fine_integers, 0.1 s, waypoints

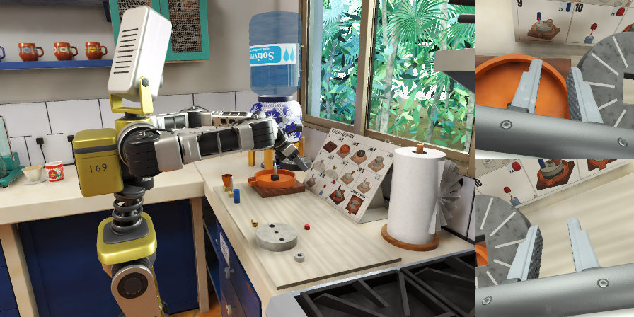R 631 -12 175, 62 -15 -77, -24 -97 -1, 29. L 673 161 173, 61 -18 -77, -27 -96 1, 28. Base. Camera -8 -994 531, 35 90 -27, 93 -37 -4
63120,-1188,17456,28640,-3600,10359,2886,67253,16106,17323,28380,-3833,10184,2818,0,0,0

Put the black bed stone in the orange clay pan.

63100,-658,17737,28824,-3442,10541,3052,67012,15130,17649,28178,-3829,10243,2985,0,0,82
